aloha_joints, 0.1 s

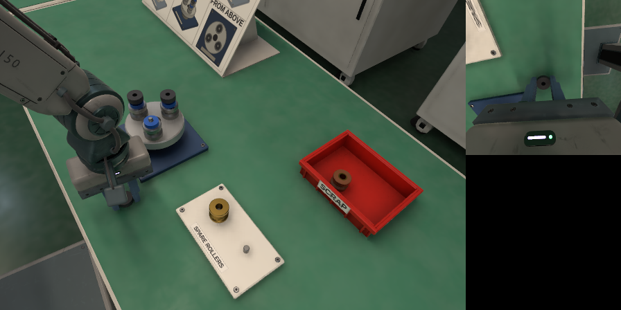R joints 43 26 35 136 -34 26 -71, 398 -77 16, 0 0 -100, -100 0 0, 26. Torso joints 479. Base. Camera 398 -412 528, 33 51 -79, 87 -48 5
[0.757, 0.448, 0.603, 2.368, -0.590, 0.461, -1.236, 0.24, 0.479, 0.000, 0.000, 0.000]

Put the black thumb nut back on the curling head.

[0.804, 0.408, 0.659, 2.362, -0.532, 0.505, -1.285, 0.16, 0.479, 0.000, 0.000, 0.000]
